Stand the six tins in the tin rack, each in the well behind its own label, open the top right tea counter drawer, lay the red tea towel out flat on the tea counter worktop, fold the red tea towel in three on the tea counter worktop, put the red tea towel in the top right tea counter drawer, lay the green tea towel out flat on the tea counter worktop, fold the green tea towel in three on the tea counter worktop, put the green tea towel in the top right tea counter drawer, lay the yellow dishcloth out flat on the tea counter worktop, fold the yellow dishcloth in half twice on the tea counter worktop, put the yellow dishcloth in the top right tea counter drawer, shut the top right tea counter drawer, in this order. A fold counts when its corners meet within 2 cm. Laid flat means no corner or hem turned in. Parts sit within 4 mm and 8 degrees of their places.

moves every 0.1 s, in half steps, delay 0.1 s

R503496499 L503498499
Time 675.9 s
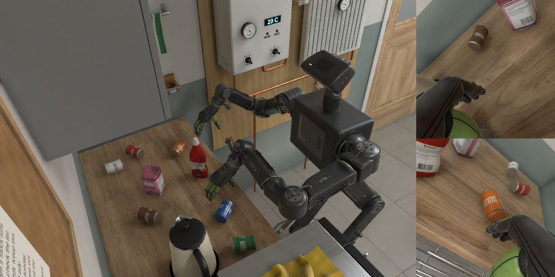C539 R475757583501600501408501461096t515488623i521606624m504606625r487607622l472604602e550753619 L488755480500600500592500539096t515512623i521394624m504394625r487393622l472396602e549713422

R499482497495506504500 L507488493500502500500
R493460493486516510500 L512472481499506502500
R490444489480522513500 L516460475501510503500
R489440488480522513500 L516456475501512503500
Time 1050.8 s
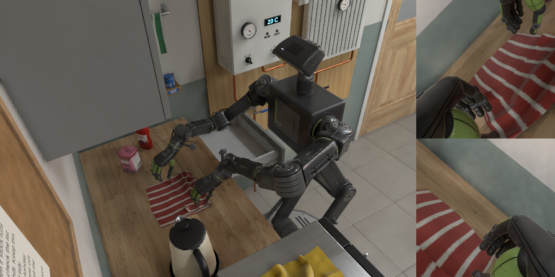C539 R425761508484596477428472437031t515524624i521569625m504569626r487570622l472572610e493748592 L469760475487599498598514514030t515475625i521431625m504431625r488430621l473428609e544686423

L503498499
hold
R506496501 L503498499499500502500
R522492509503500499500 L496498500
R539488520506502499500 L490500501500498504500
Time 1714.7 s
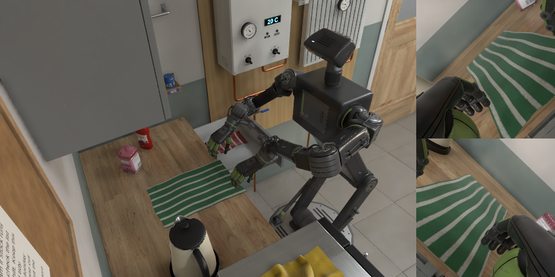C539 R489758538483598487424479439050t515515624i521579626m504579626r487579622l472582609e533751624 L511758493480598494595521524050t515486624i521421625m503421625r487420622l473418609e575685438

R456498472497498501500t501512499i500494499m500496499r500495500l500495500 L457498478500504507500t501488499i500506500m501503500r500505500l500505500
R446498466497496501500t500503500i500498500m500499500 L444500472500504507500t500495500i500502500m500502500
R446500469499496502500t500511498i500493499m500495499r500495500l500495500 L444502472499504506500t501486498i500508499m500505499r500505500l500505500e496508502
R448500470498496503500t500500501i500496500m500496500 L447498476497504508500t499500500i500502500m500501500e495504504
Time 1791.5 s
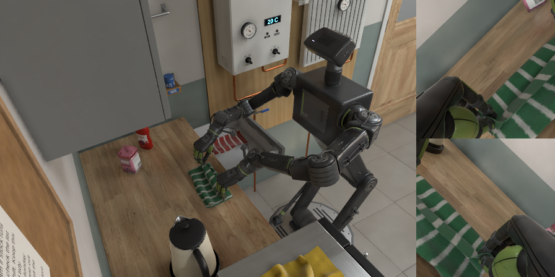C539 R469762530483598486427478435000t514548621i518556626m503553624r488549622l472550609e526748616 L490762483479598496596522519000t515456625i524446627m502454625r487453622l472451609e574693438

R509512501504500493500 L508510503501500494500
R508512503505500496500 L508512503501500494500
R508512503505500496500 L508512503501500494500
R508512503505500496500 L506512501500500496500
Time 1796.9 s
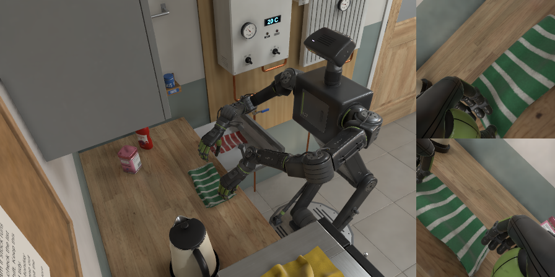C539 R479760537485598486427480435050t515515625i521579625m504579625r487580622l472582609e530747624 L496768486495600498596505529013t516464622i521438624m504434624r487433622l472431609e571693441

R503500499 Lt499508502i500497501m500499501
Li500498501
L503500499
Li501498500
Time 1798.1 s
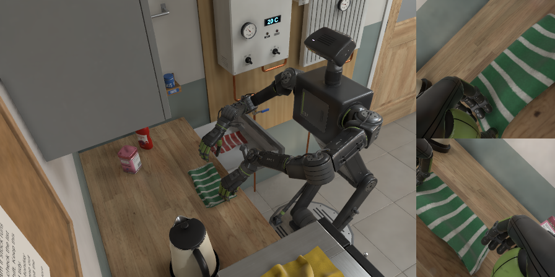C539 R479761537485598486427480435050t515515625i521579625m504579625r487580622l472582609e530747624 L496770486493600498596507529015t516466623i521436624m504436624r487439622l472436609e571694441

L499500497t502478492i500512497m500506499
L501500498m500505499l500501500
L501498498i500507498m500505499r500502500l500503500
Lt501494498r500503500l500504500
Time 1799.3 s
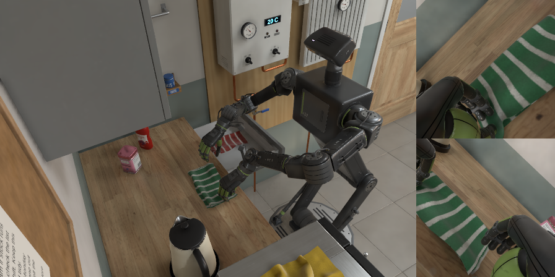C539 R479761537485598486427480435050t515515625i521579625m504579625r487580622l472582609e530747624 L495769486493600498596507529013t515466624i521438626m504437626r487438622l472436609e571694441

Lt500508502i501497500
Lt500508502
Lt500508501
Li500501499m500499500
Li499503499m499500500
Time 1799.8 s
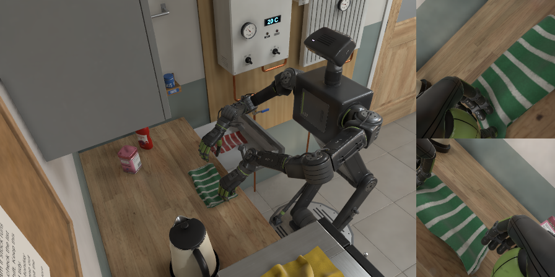C539 R479761537485598486427480435050t515515625i521579625m504579625r487580622l472582609e530747624 L495769486493600498596507529017t515469624i522436626m504437626r487438622l472436609e571694441

Lm500501500
hold
hold
L506494499t500504501
L506482499t500507501i500497500m500496500r500497500l501497500
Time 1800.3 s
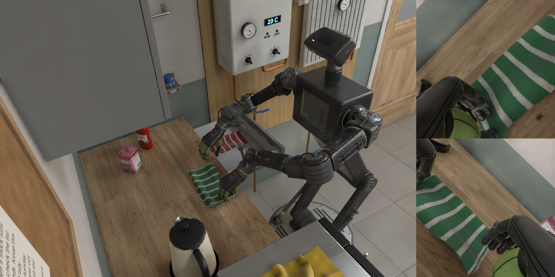C539 R479761537485598486427480435050t515515625i521579625m504579625r487580622l472582609e530747624 L496769486493600498596507529018t515471625i521438625m504438626r487438622l472436609e571694441

L507472493
L511470483t500501499i500496500r500496500l500496500
L514478478501504503500i500497500m500498499r500497500l500497500
L515484479499508506500i500496500m500497499r500496500l500496500
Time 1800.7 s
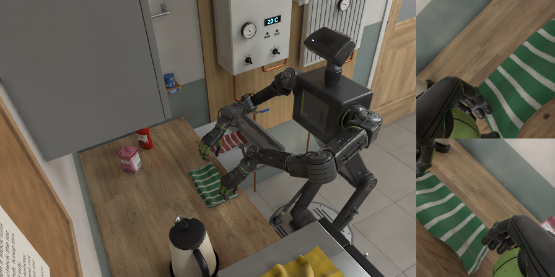C539 R479761537485598486427480435050t515515625i521579625m504579625r487580622l472582609e530747625 L497764483493600498596508527026t515475624i521434625m504434625r487434622l472432609e574691438

L518490478497510508500t500501500i500496500m500496500r500496500l500496500
L522494480497512508500t500503500i500496500m500496500r500496500l500496500
L525494483500512507500t500504500i500496500m500496500r500496500l500496500e533496473
L528494482500510507500m500497500l500497500e531496477
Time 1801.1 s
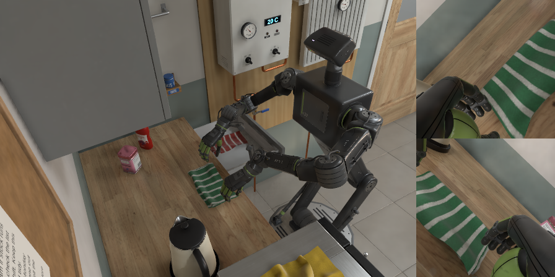C539 R479761537485598486427480435050t515515625i521579625m504579625r487580622l472582609e530747624 L501762479487599498597514519033t515477624i521429625m504429625r487428622l473427609e581690432

L528494482499510506500t500504500i500497500m500496500r500496500l500496500
L529496480497512508500t500504500i500497500
L533498481499512509500t500504500i500496500m500496500r500496500l500496500
L535496482500510507500t500503500l500497500
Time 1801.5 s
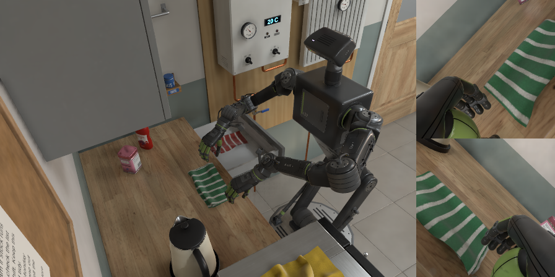C539 R479761537485598486427480435050t515515625i521579625m504579625r487580622l472582609e530747624 L507762475481598498597520511042t515482624i521425625m504425625r487424622l472422609e590691426

L537498483499510506500t500504500i500496500m500496500r500496499l500496500
L537498483499510506500
L526498488500508504500
L512500496
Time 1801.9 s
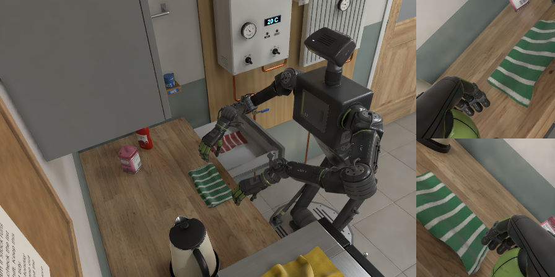C539 R479760537485598486427480435050t515515625i521579625m504579625r487580622l472582609e530747624 L513761472476597499597524504049t515485624i521421625m504421625r487420621l472418609e599692422

hold
hold
hold
hold
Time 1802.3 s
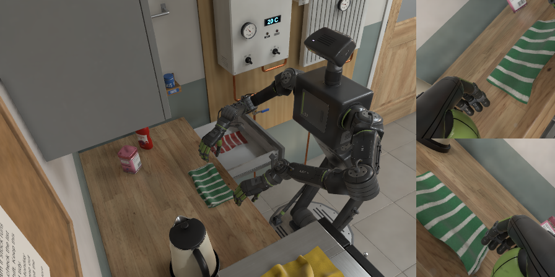C539 R479761537485598486427480435050t515515625i521579625m504579625r487580622l472582609e530747624 L513762472476597499597524504049t515485624i521421625m504421625r487420621l472418609e599693421

R480496497493496500500t500501500i500499500m500499500r500499500l500499500 L496492518501498506500t501497500i500501500r500502500l500502500
R458494495485490498500t500503500i499500500r500498500l500497500 L487488539501496510500t501491499i500504500m500502500r500503500l500503500e467508515
R451494495482488498500t500508499i500497500m500498499 L482488548501496510500t500495500i500502500m500501500
R453494496481490500500t500503500i500496500m500497500r500497500l500497500 L480490547501498510500t501488499i500506500m500504500r500504500l500503500
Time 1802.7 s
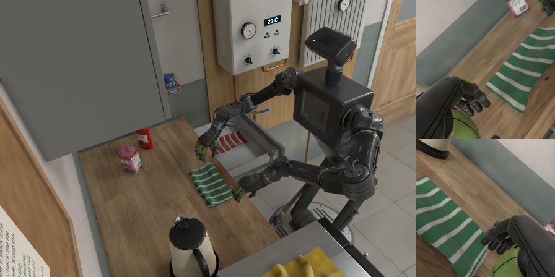C539 R472760535487597477430475433046t515518624i521578625m504578625r488578622l472579609e530746625 L510760478471596499596529506041t515479624i521424625m504422625r487423621l472421609e594694424

R457496497481490500500t501507499i500496500m500497500 L481490545501496510500t500499500i500502500m500501500
R461494495481490500500t500499500i500497500m500497500r500497500l500498500 L482488543503496511500t500491498i500506499m500503499r500504500l500504500
R464494494481490500500t500506499i500496500 L484490544503498511500t499502500i500501500m500500501
R467496493482488498500t500499500i500498500m500497500r500497500l500498500 L482494543501498510500t500494499i500504500m500502500r500503500l500503500e464518524
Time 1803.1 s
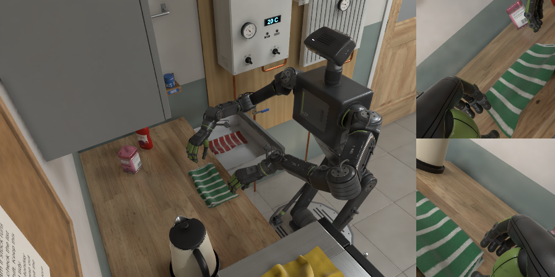C539 R463759533490593463435466432037t515522624i521573625m504575625r488575622l473577609e528745624 L506758488464593500593536509031t515472623i521429625m504425625r487427621l472425609e587698428

R469496493482488498500t500506500i500497500m500498500r500498500l500498500 L480494544501496510500t500504502i500501501m500504501l500502500e461516528
R471496494481490500500t500499501i500499500m500497500r500498500l500497500 L480494544501496510500t500502501i500503500m500505500r500503500l500503500e463518529
R475496494479490499500t500506499i500496499 L481494542503496511500m500505500e465518530
R480500494480490497500t500499500i500499500m500497500r500498500l500497500 L482500543503496511500t500494499i500504499m500501499r500503500l500503500e464518532
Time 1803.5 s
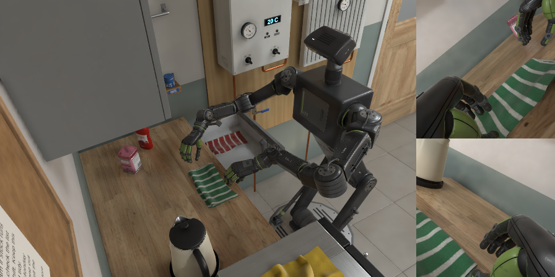C539 R456759532495587450441457432031t515525624i521570625m504571625r488572622l473574609e527745621 L501758497458591500590542512029t515475624i521431625m504430625r487430621l472428609e578702434

R482496496482490498500t500505499i500498500m500499500r500498500 L482496543500498512500t501485497i500507499m500502499
R484498495483490501500t500498501m500498500r500497500l500498500 L481496542501498510500t500499500i500500501m500501500r500503500l500503500
R488500497481490500500t500506499i500497500 L479498541501498510500t501494499i500503500m500504500
R492500495482488498500t500499500i500498500m500497500r500498500l500498500 L479500541501500510500t499505502i500500501m500504501r500502500l500502500
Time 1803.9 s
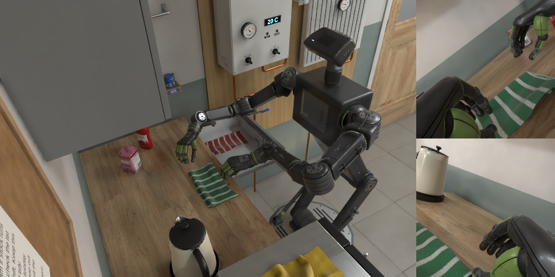C539 R452759531500579438445449434027t515527624i521568625m504569625r488569622l473572609e526747616 L496757506451587500586549514019t516467623i521435625m504432625r487434621l472431609e571706442

R493500496484488499500t500506499i500497500m500498500 L479502541501502510500t500502501i500501500m500499500e474516534
R496504495487492499500t500497501i500501500m500501500r500499500 L480502539501500510500t500495499i500505499m500501500r500502500l500502500e474516538
R504520486491496499500t500505499i500497499m500499499 L480502539501500510500t500501500i500501500m500503500e477518537
R510534476t500496501i500501500m500499500 L477502540501500510500t500496499i500502500m500503500r500503500l500503500e477520540
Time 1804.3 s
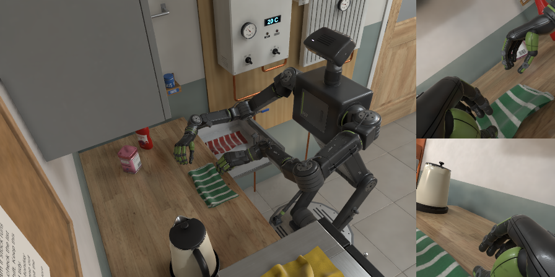C539 R451761529505572431449442436023t515530624i521566625m504568625r488568622l473570609e526749610 L490758515445584500583554514014t516466623i521439625m504434625r487436621l472433609e566710450

R512528481 L476502539501500510500t499503501i500499500m500504500e478518538
Rm500500501 L476504539501500510500t500496499i500503499m500501499r500502500l500503500e480518539
R503498499 L476504539501500510500t500501501i500501500m500503500e482518541
L476504539503502511500t501495499i500503500m500501500r500502500l501502500e483518542
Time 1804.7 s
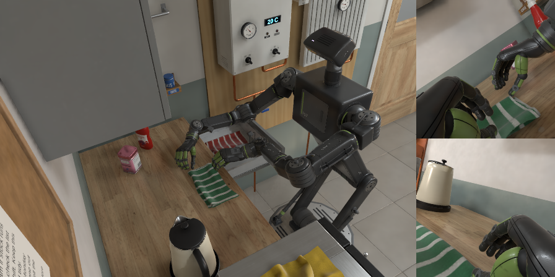C539 R452765526505572431449442436026t515527624i521567625m504567625r488568622l473570609e527750609 L484759524439580501579560514011t515465623i521440625m504437625r487438621l472437609e562714459

L476508539501502510500t500501501i500501501m500503501
L476506535501500510500t500493498i500503499m500501499l500501500
L486502522t500502501i500499500m500499500
Li500499500m500501500
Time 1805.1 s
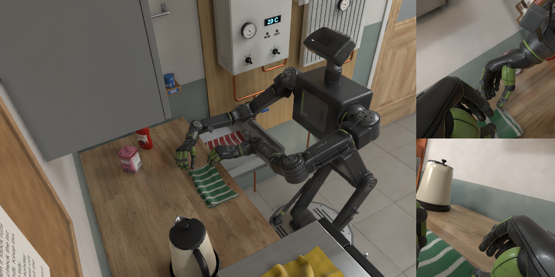C539 R452765526505572431449442436026t515526624i521567625m504567625r488568622l473570609e527750608 L479761531435576502575564514006t515462623i521442625m504440625r487440621l472438609e559717465

hold
hold
hold
hold
R503498502
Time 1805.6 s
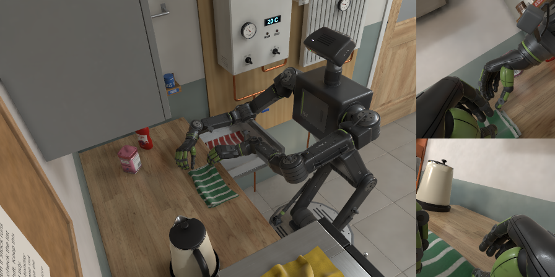C539 R452765526505572431449442436026t515526624i521567625m504567625r488568622l473570609e527750608 L479760531435576502575564514010t515465624i521440625m504441625r487440621l472438609e559718466

R504498505
R503500507
R502502508
R503502507500498500500
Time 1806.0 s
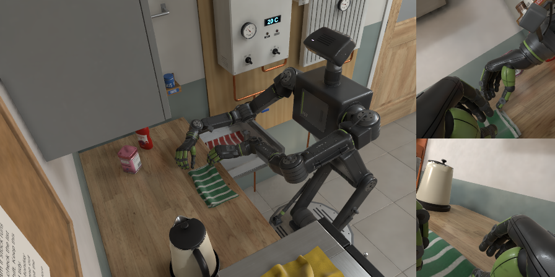C539 R452765528505572431449442436026t515526624i521567625m504567625r488568622l473570609e527751609 L479760531435576502575564514010t515465624i521440625m504441625r487440621l472438609e559718466

R504502505
R503500502
R504502500
R504504498
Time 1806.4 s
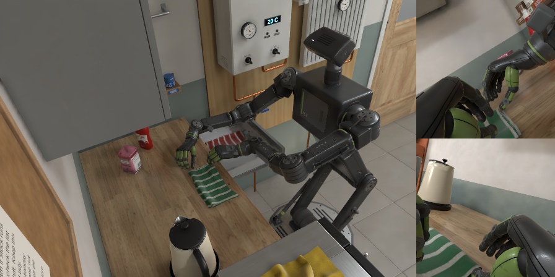C539 R452766529506572431449442436026t515526624i521567625m504567625r488568622l473570609e527751609 L479760531435576502575564514010t515465624i521440625m504441625r487440621l472438609e559718466

R504504498
R503504499
R503506499
R503508499
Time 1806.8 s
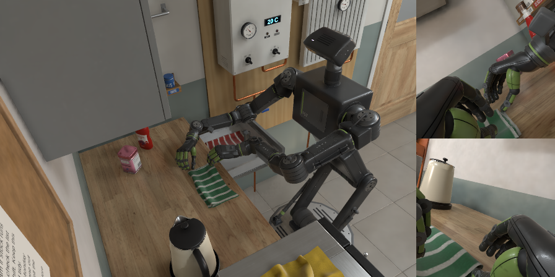C539 R452768529506572431449442436026t515526624i521567625m504567625r488568622l473570609e527751609 L479760531435576502575564514010t515465624i521440625m504441625r487440621l472438609e559718466

R503508499
R504508500
R506510499
R503496499t498497501
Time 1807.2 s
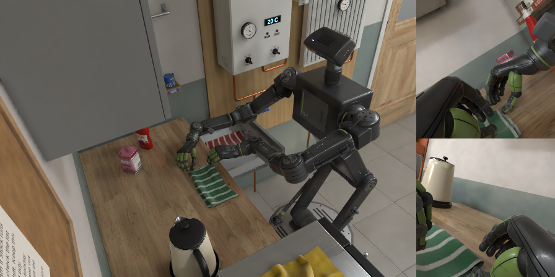C539 R452770529505572431449442436023t516529624i521567625m504567625r488568622l473570609e528752608 L479760531435576502575564514010t515465624i521440625m504441625r487440621l472438609e559718466

R502494497t498495501
Rt498495501
Rt498496500
Rt498496500
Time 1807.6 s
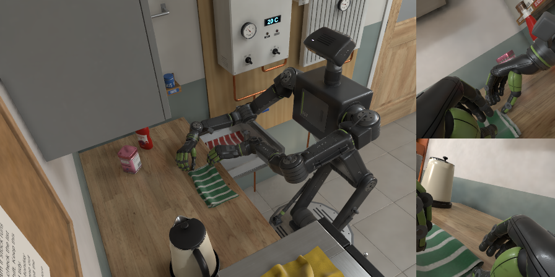C539 R452769529506572431449442436025t515527624i521567625m504567625r488568622l473570609e528751608 L479760531435576502575564514010t515465624i521440625m504441625r487440621l472438609e559718466

hold
Rt498496501
Rt498495501 L498500499
L493502496
L492502495
L493502496
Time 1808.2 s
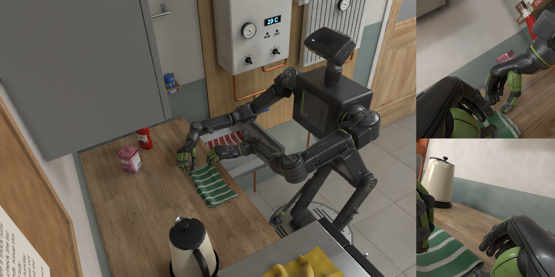C539 R452769529506572431449442436025t515527624i521567625m504567625r488568622l473570609e528751608 L478761531435576502575564514010t515465624i521440625m504441625r487440621l472438609e559718467

L493504496
Rt498494501 L495504497
L495504497
L495506497
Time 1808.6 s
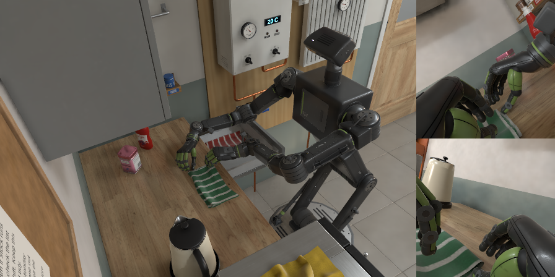C539 R452769528506572431449442436025t515527624i521567625m504567625r488568622l473570609e528751608 L476762530435576502575564514010t515465624i521440625m504441625r487440621l472438609e559719467

L495506497
L497506498500502500500
L498506499
L501506498
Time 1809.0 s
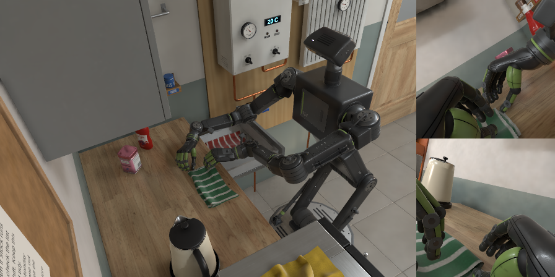C539 R452769528506572431449442436026t515527624i521567625m504567625r488568622l473570609e528751608 L474764530435576502575564514010t515465624i521440625m504441625r487440621l472438609e559720468

Rt498494501 L503508499
L503508499e508524503
L501510498e508526503
L501510498e505516503
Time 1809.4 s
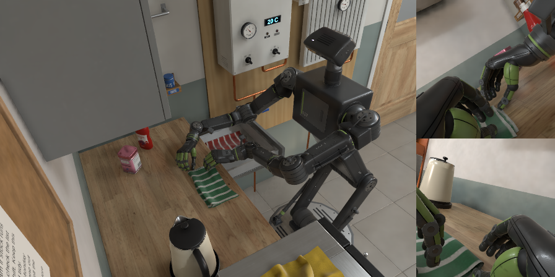C539 R452769528506572431449442436026t515527625i521567625m504567625r488568622l473570609e528752608 L474766530435576502575564514010t515465624i521440625m504441625r487440621l472438609e561724468

L501510498
L503508499
R503498499t498494500 L503496499t499501500
Lt499503500
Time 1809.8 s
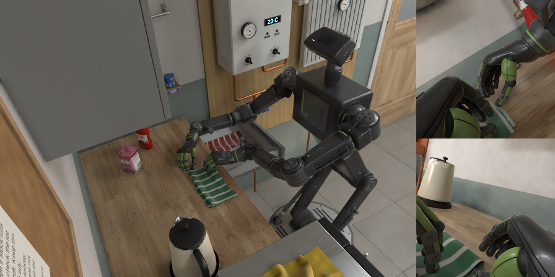C539 R452769529506572431449442436026t515527625i521567625m504567625r488568622l473570609e528751608 L474768530435576502575564514007t516463624i521440625m504441625r487440621l472438609e561725468

Rt498494500 Lt499504501
R503498499 Lt500501500
hold
Lt500501500
Rt499496501 Lt500502501
L503498499
Rt499497501 L506500499
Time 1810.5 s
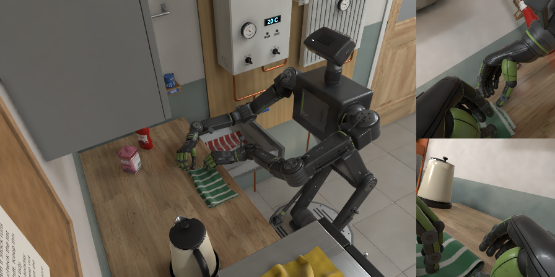C539 R452769528506572431449442436028t515525624i521567625m504567625r488568622l473570609e527751608 L474768530435576502575564514010t515465624i521440625m504441625r487440621l472438609e561725468

L509500501
L512500503
L514500504
L514500504
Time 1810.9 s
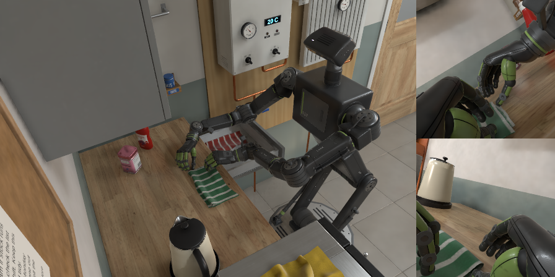C539 R452769529506572431449442436027t515525625i521567625m504567625r488568622l473570609e527751608 L476768530435576502575564514009t515465624i521440625m504441625r487440621l472438609e561725468

Rt499497501 L516498505t499503500
L516498505
Rt499498500 L516500505t500504501
L514500504
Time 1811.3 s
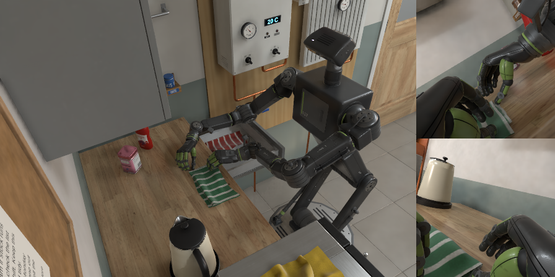C539 R452769529506572431449442436027t515526625i521567625m504567625r488568622l473570609e527751608 L478768532435576502575564514010t515465624i521440625m504441625r487440621l472438609e562726467

L516500505
Rt499498500 L516500505t500504501
L511500502
hold
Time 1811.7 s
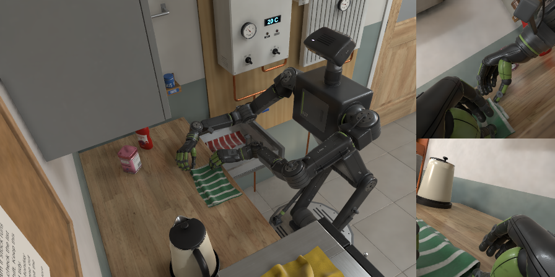C539 R452769529506572431449442436027t515526624i521567625m504567625r488568622l473570609e527751608 L481768533435576502575564514009t515465624i521440625m504441625r487440621l472438609e562727467

hold
Lt500505501
hold
Rt499499500
L504500500t500506501
L508500503
L511500505e498498503
L511500505e498498503
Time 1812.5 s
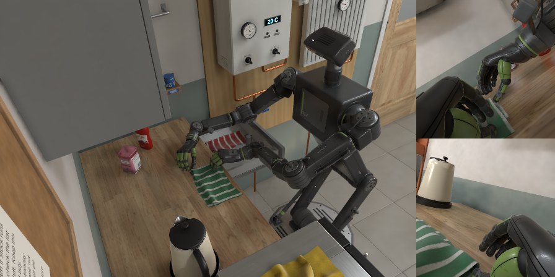C539 R452769529506572431449442436027t515526624i521567625m504567625r488568622l473570609e527751608 L482768533435576502575564514010t515465624i521440625m504441625r487440621l472438609e562727467

L508500503e498498503
Lt499506501
Lt499507502
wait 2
L503500499
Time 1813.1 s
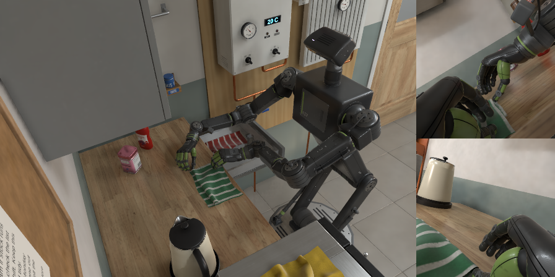C539 R452769529506572431449442436027t515526624i521567625m504567625r488568622l473570609e528751608 L483768533435576502575564514010t515465624i521440625m504441625r487440621l472438609e562727467

hold
Le491484504
Rt499499501 Lt499508501e479460511
Le474446515
Le474440519
